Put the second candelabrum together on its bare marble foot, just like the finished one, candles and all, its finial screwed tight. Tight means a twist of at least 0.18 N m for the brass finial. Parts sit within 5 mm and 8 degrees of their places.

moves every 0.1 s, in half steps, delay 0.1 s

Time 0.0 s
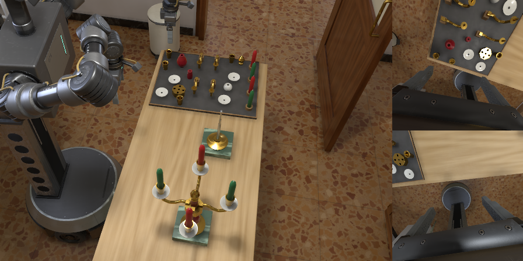C552 R439765502500600500495500400110e437693441 L484782606500600500495500400110e439706647

hold
R500496500 L500494500
R500484500e500484500 L500482500e500484500
R500466500e500466500 L498466500e500466500
R498450500e498452500 L498452500e500454500
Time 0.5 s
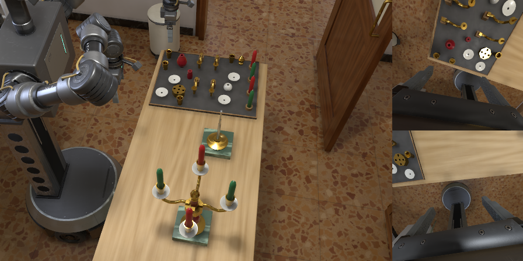C552 R439762502500600500495500400110e437690441 L484778606500600500495500400110e439703647

R498444500e496450499 L498446500e498450498
R498450500e498454500 L500450500e498454498
R500458500e500458500 L500456500e500458500
R500460500e500458500 L500460500e500458500
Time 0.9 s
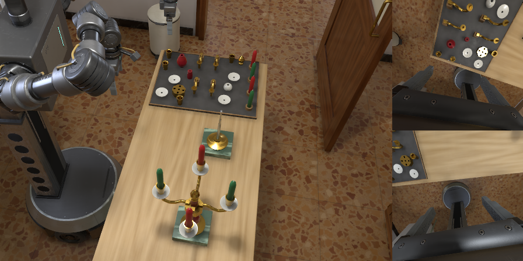C552 R438752502500600500495500400110e437681441 L484768606500600500495500400110e439693647

R500458500e500458500 L500458500e500458500
R500458500e500458500 L500458500e500458500
R500460500e502460500 L500460500e502460500
R500470500e506464499 L500470498e504464501
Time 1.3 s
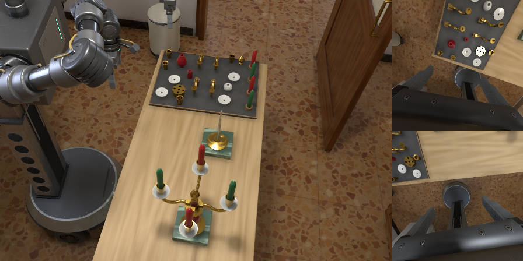C552 R439744502500600500495500400110e437674441 L484761606500600500495500400110e439687647

R500484500 L500484498e502478502
L500496500
hold
hold
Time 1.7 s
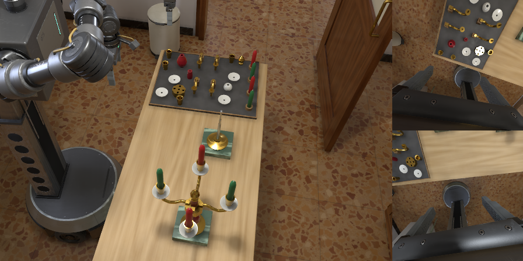C552 R439742502500600500495500400110e438669441 L484758606500600500495500400110e439682647

hold
hold
B503500492
B507500478
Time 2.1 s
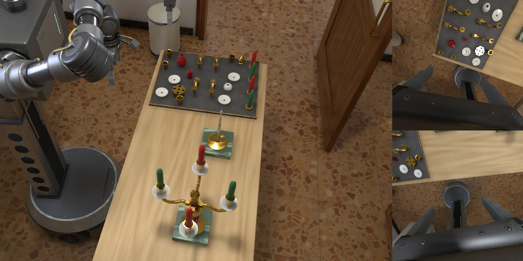C552 R438741502500600500495500400110e437669440 L484758606500600500495500400110e440682646

R503500496 L503500496 B513500461
B517499447
R505502491 L505502491 B520499436
L503500492 B522499431
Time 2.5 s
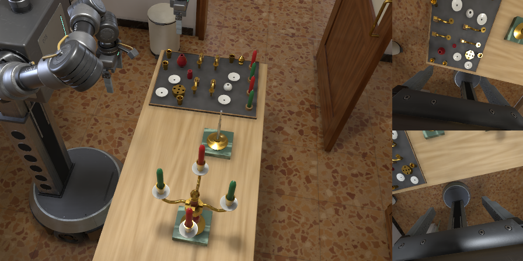C552 R440741491500600500482500402110e432669431 L498758588500600500483500402110e455682636

L500498496 B522499432
B521499436
B518499444
B514499458
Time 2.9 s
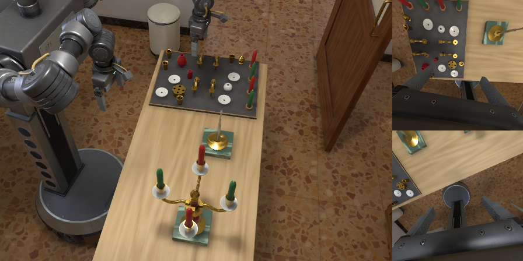C552 R439741469500600500462500408110e416669412 L516758552500600500462500408110e488682605

B509500475
R497498505 L497498507
L496498511
hold
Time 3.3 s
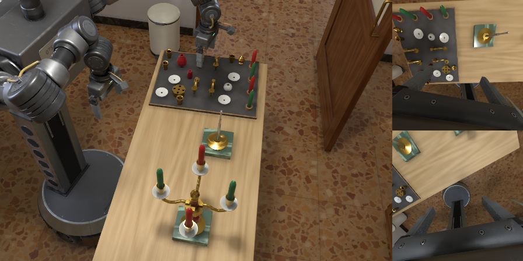C552 R438741465500600500458500409110e413669409 L519758544500600500458500409110e493682599

R499498504
hold
hold
hold
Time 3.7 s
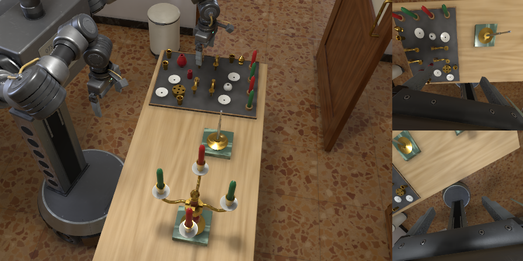C552 R438741466500600500458500409110e413669409 L519758545500600500458500409110e493682599

hold
hold
E504500
E523501
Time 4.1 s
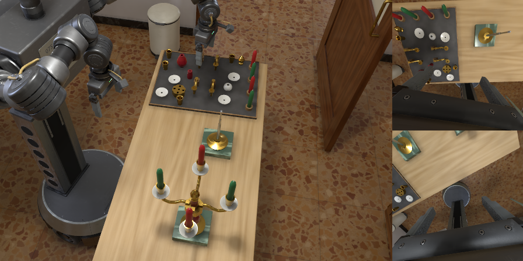C552 R438741466500600500458500409110e413669409 L519758545500600500458500409110e493682599

E551502
E574503
E580504
E562503
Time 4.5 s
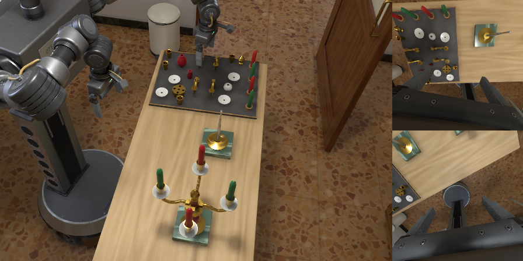C552 R438741466500600500458500409110e413669409 L519758545500600500458500409110e493682599

hold
hold
hold
hold
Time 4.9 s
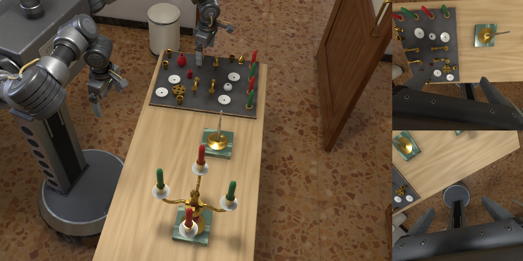C552 R438741466500600500458500409110e413669409 L519758545500600500458500409110e493682599

hold
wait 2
E490500
E468500
E442500
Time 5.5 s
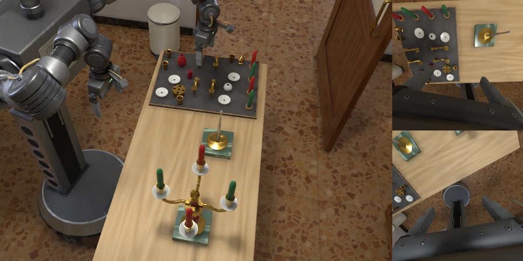C552 R438741466500600500458500409110e413669409 L519758545500600500458500409110e493682599

E430500
E440500
hold
hold
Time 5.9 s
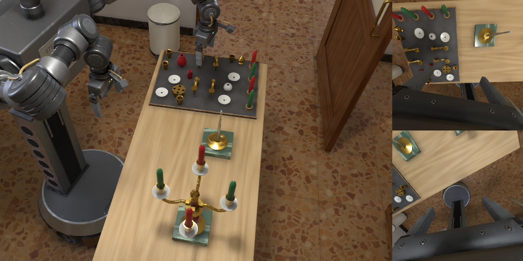C552 R438741466500600500458500409110e413669409 L519758545500600500458500409110e493682599

hold
hold
hold
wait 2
R495500480500506500500e480492487 L495516519498504500460e493498523
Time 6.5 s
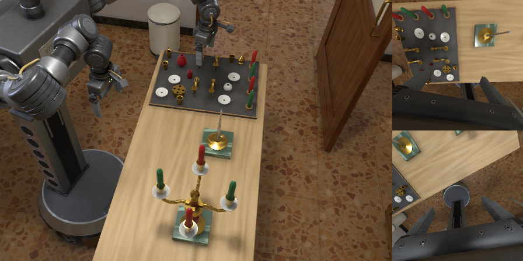C552 R438741466500600500458500409110e413669409 L519758545500600500458500409110e493682599

R492500457500516500500e458482472 L488534540496510503460e486496544
R484500430500526500500e427472456 L481542553493520505460e483502565
R475498411500532500500e406466451 L477542554487530506466e484518573
R465496400500538500500e392466451 L477540552485534506500
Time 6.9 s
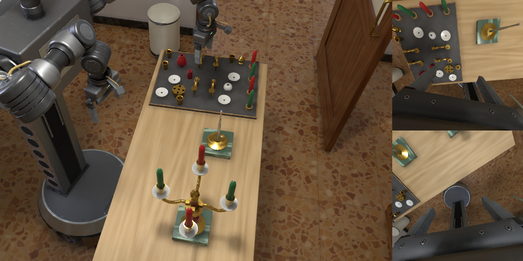C552 R437741458500600500449500414110e406666404 L517763551498600498452497413088e491682607

R459496399500540500500e387468458 L479538551485536506500
R453496400500540500500e388474466 L483536549484536504500
R450498402500540500500e394490463 L483534549482536505500
R442498403500542500500e394500465 L483536549482536503500e477548568
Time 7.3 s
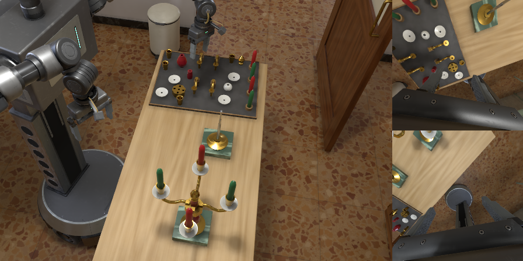C552 R429741438500600500428500431110e383660395 L513771562493599488432486428068e487689622

R438498406498540500500e400512466 L482536547482534503500
R435498412498538500500e406524465 L485538549482534503500
R436498422498534500500e419530469 L487538548482534501500
R449500441498526502500 L485538549482534499500
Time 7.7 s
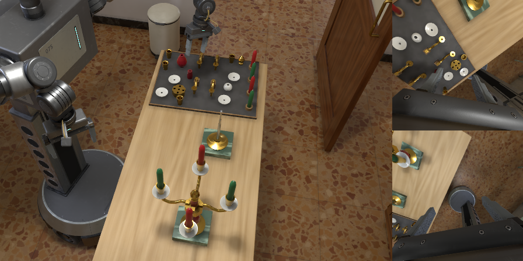C552 R415741417501600501410501457110e358664385 L509780573485596477415476453068e481700637

R466500460498518502500 L483538551482534499500
R483500482498510500500 L483538551480534499500e468544547
R495500495498504500500 L485538549477534497500e468542543
L485536549479532497500e471538537
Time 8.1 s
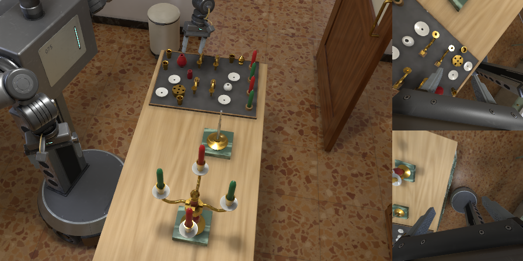C552 R409741409501600500406501467110e352668383 L505788583480592468407472478068e475708647

L485534549479532495500e472536530
R500500500 L481536549479532495500
L481534549477532493500
L483534549477532493500
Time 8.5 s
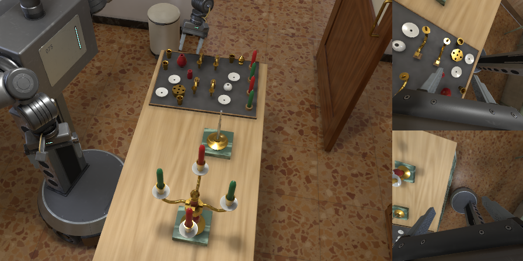C552 R409741410500600500406500467110e352667383 L503794592475588460404473501068e470713652

L485536549477532493500
L485538549477530491500
L485536549475528492500e489526510
L482538547474528490500e491526507
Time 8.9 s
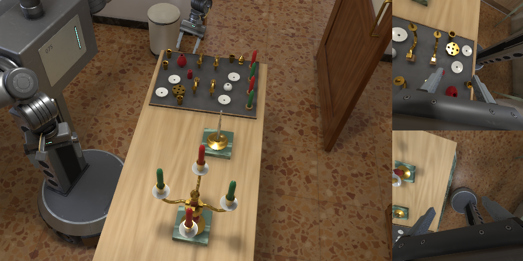C552 R409741410500600500406500467110e352667383 L499801602469582452406480526068e467717655

L482540547474528490500e500524500
L482544547476528489500e509524495
L484550545478524489500
L487552534485516492500
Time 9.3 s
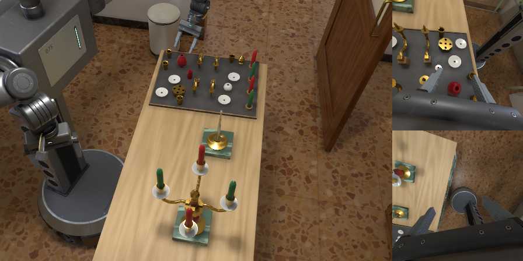C552 R409741410500600500406500467110e352667383 L495811613464574443413495549068e467724654

L491546523491508495500
L497528510498504498500
L499510504
hold
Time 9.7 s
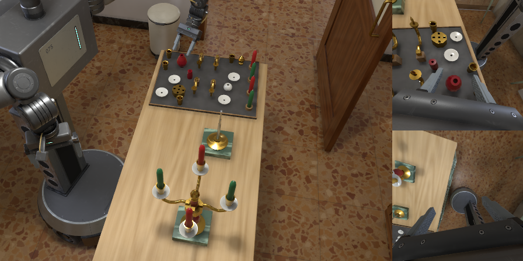C552 R409741410500600500406500467110e352667383 L494818617463572441416500554068e469726653

hold
hold
L502526500
L504552499
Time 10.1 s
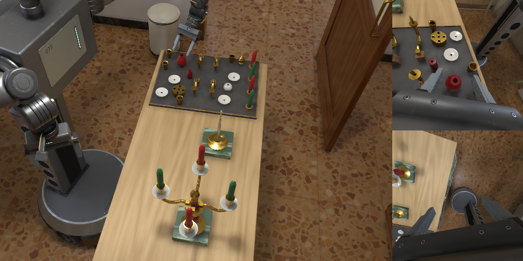C552 R409741410500600500406500467110e353667383 L494818617463572441416500554068e470727652

L504568499498500500500
L502568500
L498556500
L498538500
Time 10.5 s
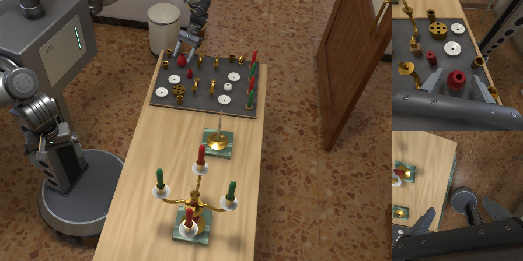C552 R409741410500600500406500467110e352667383 L495832617462571441416500554068e474734647

L498522500
L500512500
hold
hold
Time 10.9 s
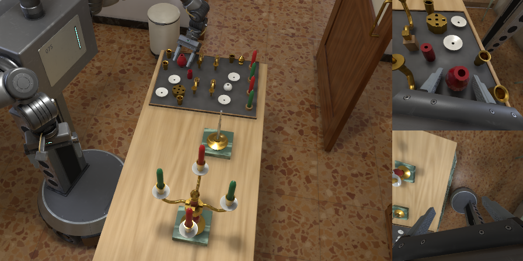C552 R409741410500600500406500467110e352667383 L494836617462571441416500554068e475736646

hold
L500500500500500500471
hold
hold
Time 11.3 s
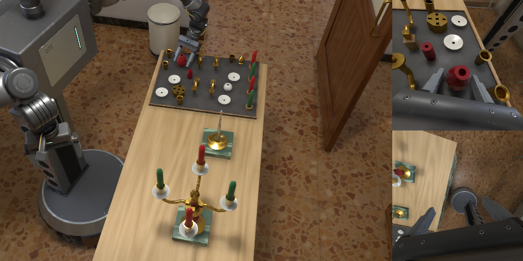C552 R409741410500600500406500467110e353667383 L494836617462571441416500554051e475736646

hold
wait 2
L500492500
L500476500
L503458492
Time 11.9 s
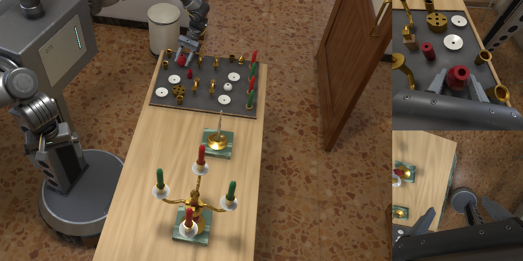C552 R409741410500600500406500467110e353667383 L494836617462571441416500554050e474736646

L506448475500500500500
L511450462
L512460458
L511474466
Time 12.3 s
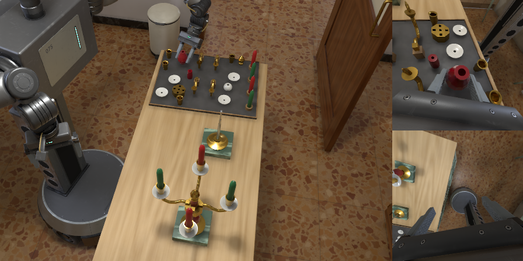C552 R409741410500600500406500467110e353667383 L496827613463572441416500554050e473731649

L506488483500498500500
hold
hold
hold
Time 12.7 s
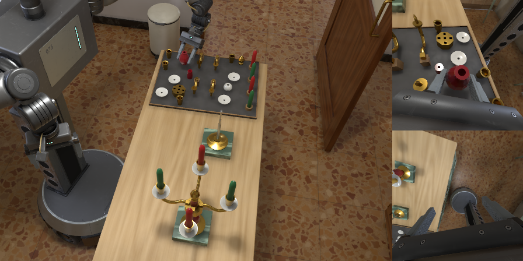C552 R409741410500600500406500467110e353667383 L497824608463572441415500553050e472729649

L508482471
L518466439500498500500
L528454413500496500500
L533450404498494500500
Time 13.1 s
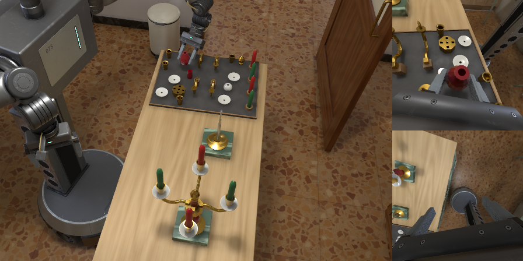C552 R409741410500600500406500467110e353667383 L499821603464572441415500553050e473728649

L534448402498494500500
L535450404500494500500
L534450402500494500500
L534450398498494500500
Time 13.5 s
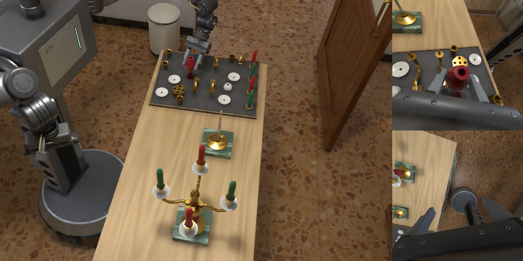C552 R409741410500600500406500467110e353667383 L506810581466572439413500549050e478726644

L534450396
L534450398500496500500
L532450398500494500500e540484452
L530450401500494500500
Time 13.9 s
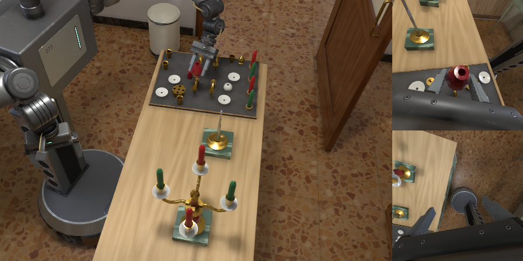C552 R409741410500600500406500467110e353667384 L513800560468572438411500546050e486725635

L530448401500494500500
L530448399500494498500
L530450399498494498500
L532454400498494500500
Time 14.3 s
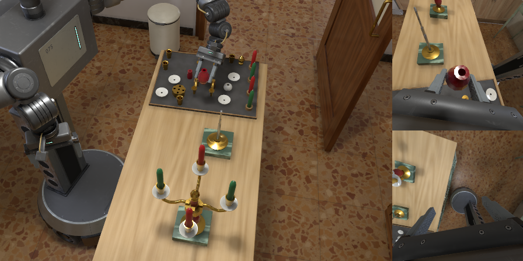C552 R409741410500600500406500467110e353667384 L519790540471572437409500542050e493722622

L534454400500494500500
L534452398500494500500
L532452398500494500500
L530454399500494500500
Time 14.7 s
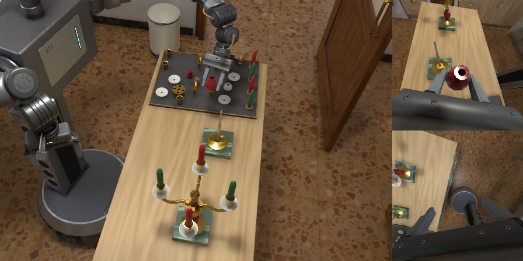C552 R409741410500600500406500467110e353667384 L526782522473572436408500539050e498720610

L532460398500494498500
L532472402
L527490423
L519504449
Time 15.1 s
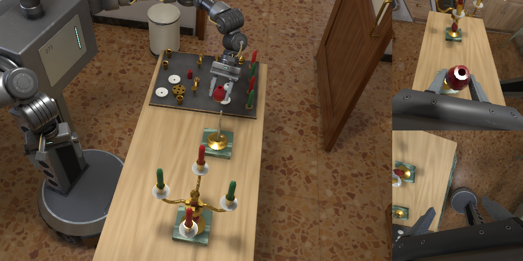C552 R409741410500600500406500467110e353667384 L532774502475572435407500536050e502716590

L508508475
hold
hold
hold
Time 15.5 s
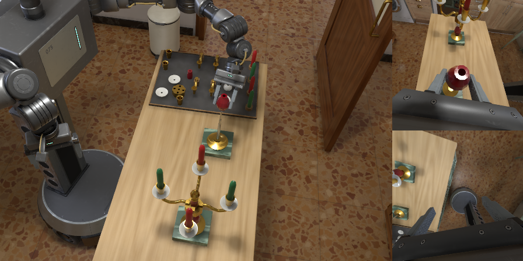C552 R409741410500600500406500467110e353667383 L535775494476572435406500535050e503716582

hold
L500512500
L500526500
L498528502
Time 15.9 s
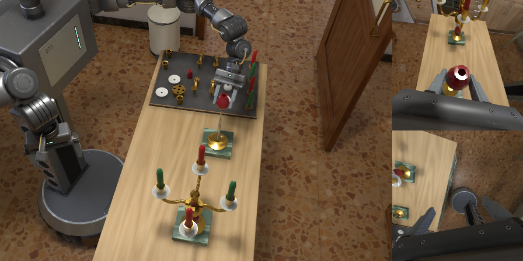C552 R409741410500600500406500467110e353667383 L535776494476572435406500535050e503717582

L498524502
L498520502
L500524500
L500538502e500514500
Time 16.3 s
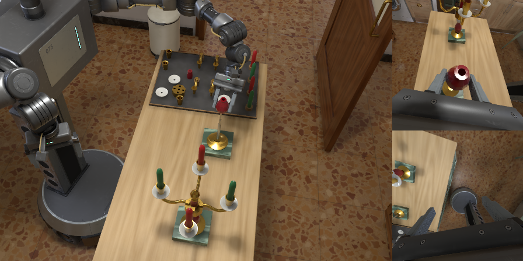C552 R409741410500600500406500467110e352667383 L534781495476572435406500535050e503720582

L500550502
L500548502
L500540502
L500528502
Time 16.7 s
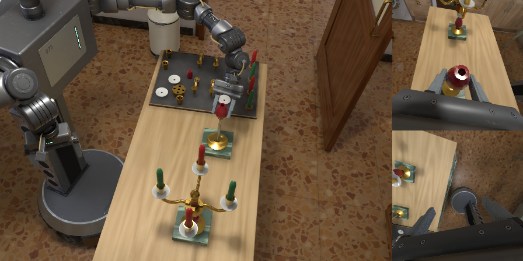C552 R409741410500600500406500467110e352667383 L534790495475572435407500536050e503724581

L498518500
hold
hold
hold
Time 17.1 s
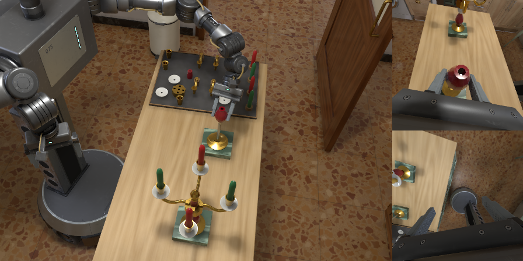C552 R409741410500600500406500467110e353667384 L534795495476572435406500535050e503727580

L500500500
hold
L500512500
L498532500
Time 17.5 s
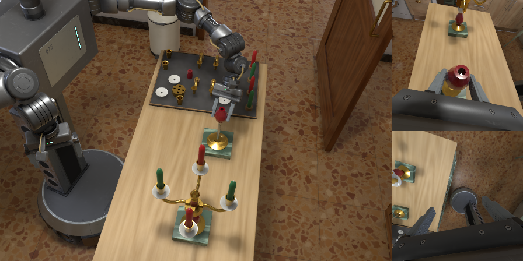C552 R409741410500600500406500467110e353667384 L534795495476572435406500535050e503727580

L498556500
L498570500
L498576500
L500578498
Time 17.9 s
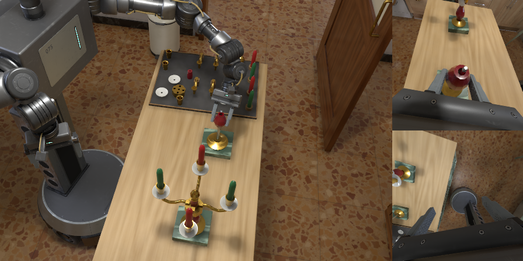C552 R409741410500600500406500467110e353667384 L534807495475572435407500536050e502735577

L500574498
L500570498
L502556498
L502540498
